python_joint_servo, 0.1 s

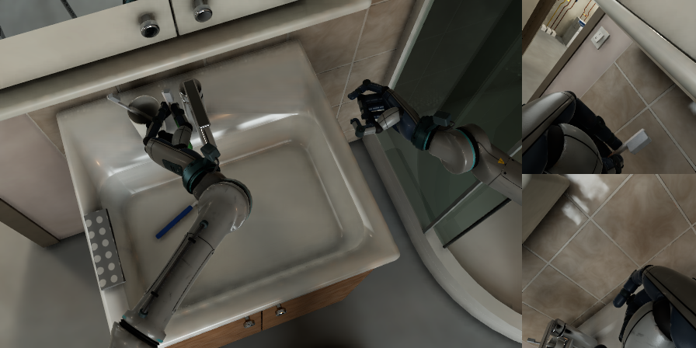R joints 132 66 55 105 112 16 -101, 636 -145 1067, 28 95 -16, 94 -30 -18, 26, tips 16 17 107, 16 79 106, 7 36 86, -9 31 79, -18 32 70. L joints 128 42 67 98 18 83 -30, 708 178 1131, 93 -32 -19, -30 -95 12, 0, tips 15 -40 122, 23 -55 121, 5 -55 122, -8 -28 64, -17 -31 57. Torso joints 662. Camera 231 169 1950, 35 -12 -93, -32 -95 0
right.servo_j([2.299, 1.148, 0.956, 1.831, 1.950, 0.276, -1.762])
right.gripper.move(0.026)
right.move_thumb(0.016, 0.017, 0.107)
right.move_index(0.016, 0.079, 0.106)
right.move_middle(0.007, 0.036, 0.086)
right.move_ring(-0.009, 0.031, 0.079)
right.move_little(-0.018, 0.032, 0.070)
left.servo_j([2.238, 0.732, 1.163, 1.712, 0.310, 1.447, -0.518])
left.gripper.move(0.000)
left.move_thumb(0.015, -0.040, 0.122)
left.move_index(0.023, -0.055, 0.121)
left.move_middle(0.005, -0.055, 0.122)
left.move_ring(-0.008, -0.028, 0.064)
left.move_little(-0.017, -0.031, 0.057)
torso.move(0.662)

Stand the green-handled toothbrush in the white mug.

right.servo_j([2.301, 1.253, 0.991, 1.866, 1.984, 0.360, -1.887])
right.gripper.move(0.027)
right.move_thumb(0.016, 0.016, 0.107)
right.move_ring(-0.009, 0.031, 0.078)
left.servo_j([2.179, 0.701, 1.095, 1.649, 0.086, 1.374, -0.419])
left.move_thumb(0.016, -0.054, 0.116)
left.move_index(0.022, -0.049, 0.120)
left.move_middle(0.006, -0.048, 0.119)
left.move_ring(-0.008, -0.028, 0.063)
left.move_little(-0.016, -0.031, 0.057)
